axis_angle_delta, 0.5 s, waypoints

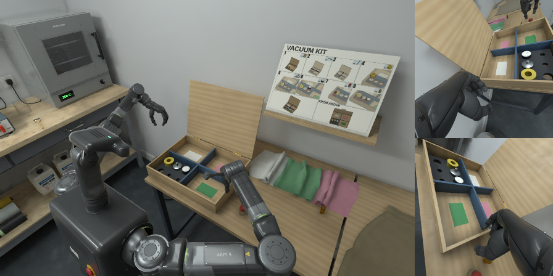R 491 -183 116, 0 0 -100, 74 67 1, 27, tips 15 18 124, 15 76 125, 6 43 74, -10 40 66, -21 39 59. L 636 366 177, -15 -10 -98, -57 82 1, 31, tips 15 -23 124, 21 -70 125, 4 -70 125, -12 -70 121, -27 -72 109. Base. Camera -85 -551 903, 63 49 -60, 58 -81 -6

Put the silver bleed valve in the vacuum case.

right position: -1.1 -8.7 -2.7; rotation: -0.03 0.13 0.99 2.4; thumb: 0.0 0.0 0.0; index: 0.1 0.0 0.0; middle: 0.0 0.0 0.1; ring: 0.0 0.0 0.0; little: 0.0 0.0 -0.1
left position: 0.0 0.0 0.0; rotation: 0.97 -0.25 -0.03 0.1; gripper: 3.2; thumb: 0.0 0.1 0.0; index: 0.0 0.0 0.0; ring: 0.0 0.0 0.0; little: 0.0 0.0 0.0
